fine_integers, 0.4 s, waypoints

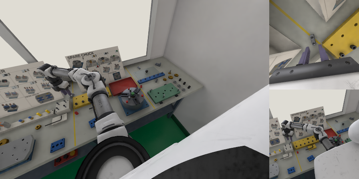R 869 248 906, 0 0 -100, -57 -82 0, 30. Base. Head -26 49. Camera 240 -34 1458, 60 -29 -75, -44 -90 0
86907,24849,90607,-29983,9314,37,3022,0,0,0,-4504,8485

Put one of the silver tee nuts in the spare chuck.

86941,24809,87230,-30057,9333,38,3722,8,5,0,-4501,8485
